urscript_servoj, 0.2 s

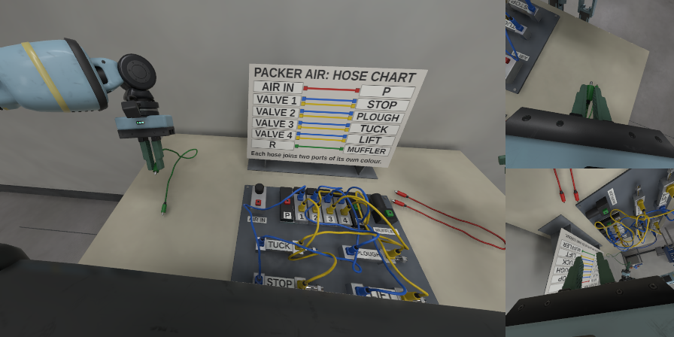R joints 102 84 -70 75 134 -88 -77, 464 -519 250, 25 70 -67, -94 34 0, 25. L joints 133 46 -116 89 129 -101 49, 442 285 190, -53 -10 -84, -19 98 0, 12. Torso joints 434. Base. Head 5 50. Camera 176 7 521, 64 6 -76, 9 -100 0
servoj([1.7816, 1.4731, -1.2157, 1.3029, 2.3318, -1.5418, -1.3456]) # right
rq_move(197) # right
servoj([2.3151, 0.7987, -2.0234, 1.5453, 2.2430, -1.7542, 0.8547]) # left
rq_move(227) # left
set_torso([0.434])
set_base([0.000, 0.000, 0.0000])
set_head([0.0936, 0.8702])

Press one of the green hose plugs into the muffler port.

servoj([1.7781, 1.4723, -1.2182, 1.3020, 2.3321, -1.5390, -1.3482]) # right
servoj([2.4269, 0.8105, -1.9883, 1.5928, 2.1946, -1.7933, 0.8343]) # left
rq_move(255) # left
set_torso([0.436])
